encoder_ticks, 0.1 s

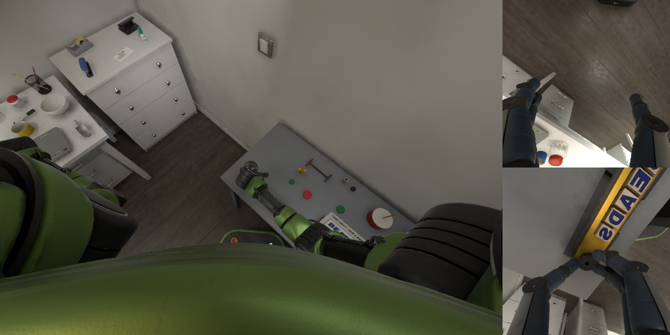R joints -44 2 74 -37 -53 -115, 426 37 75, 1 0 -100, -100 7 -1, 17, tips 0 -18 145, 12 17 147, -12 15 146. L joints 65 31 65 -38 -110 -74, 251 741 262, 0 0 -100, -100 0 0, 126, tips 0 75 145, 12 -74 147, -12 -74 147. Torso joints 828. Base. Camera 91 8 1029, 39 3 -92, 8 -100 0
1551,2075,2888,1627,1448,738,17,0,-18,145,12,17,147,-12,15,146,2790,2404,2783,1610,792,1202,126,0,75,145,12,-74,147,-12,-74,147,828,0,0,2048

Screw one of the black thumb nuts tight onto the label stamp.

1551,2079,2870,1620,1460,749,2,0,-10,143,12,9,144,-12,9,144,2790,2405,2783,1610,792,1202,126,0,75,145,12,-74,147,-12,-74,147,828,0,0,2048
